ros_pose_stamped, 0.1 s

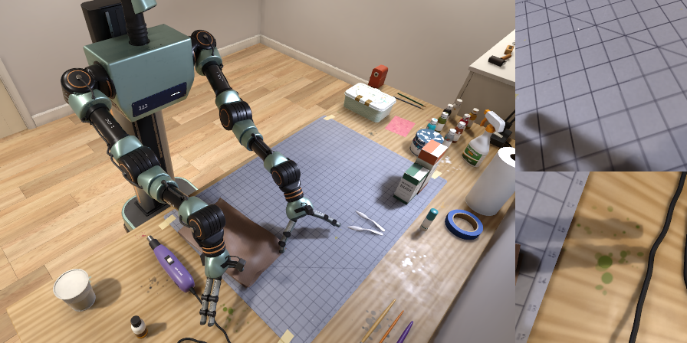R 782 -258 36, 43 -13 -89, 36 -89 30, 126, tips 0 -103 126, 12 102 128, -12 101 129. L 819 69 12, 67 -12 -73, -31 -94 -13, 126, tips 0 102 125, 12 -102 129, -12 -102 129. Camera 1114 -515 916, -49 52 -70, 70 71 4
right_pose: {position: {x: 0.7818, y: -0.2583, z: 0.0360}, orientation: {x: 0.950, y: 0.211, z: 0.200, w: 0.113}}
right_gripper: {position: 0.1261}
right_thumb: {thumb_x: 0.0000, thumb_y: -0.1025, thumb_z: 0.1256}
right_index: {index_x: 0.0115, index_y: 0.1025, index_z: 0.1284}
right_middle: {middle_x: -0.0115, middle_y: 0.1013, middle_z: 0.1292}
left_pose: {position: {x: 0.8191, y: 0.0691, z: 0.0120}, orientation: {x: -0.914, y: 0.173, z: -0.367, w: 0.003}}
left_gripper: {position: 0.1261}
left_thumb: {thumb_x: 0.0000, thumb_y: 0.1021, thumb_z: 0.1254}
left_index: {index_x: 0.0115, index_y: -0.1023, index_z: 0.1286}
left_middle: {middle_x: -0.0115, middle_y: -0.1015, middle_z: 0.1291}

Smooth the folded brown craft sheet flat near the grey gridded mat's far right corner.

right_pose: {position: {x: 0.7834, y: -0.2584, z: 0.0346}, orientation: {x: 0.950, y: 0.211, z: 0.200, w: 0.114}}
right_thumb: {thumb_x: 0.0000, thumb_y: -0.1020, thumb_z: 0.1250}
right_index: {index_x: 0.0115, index_y: 0.1016, index_z: 0.1285}
right_middle: {middle_x: -0.0115, middle_y: 0.1019, middle_z: 0.1284}
left_pose: {position: {x: 0.8182, y: 0.0699, z: 0.0059}, orientation: {x: -0.914, y: 0.175, z: -0.366, w: 0.017}}
left_thumb: {thumb_x: 0.0000, thumb_y: 0.0994, thumb_z: 0.1274}
left_index: {index_x: 0.0115, index_y: -0.1026, index_z: 0.1284}
left_middle: {middle_x: -0.0115, middle_y: -0.1024, middle_z: 0.1282}
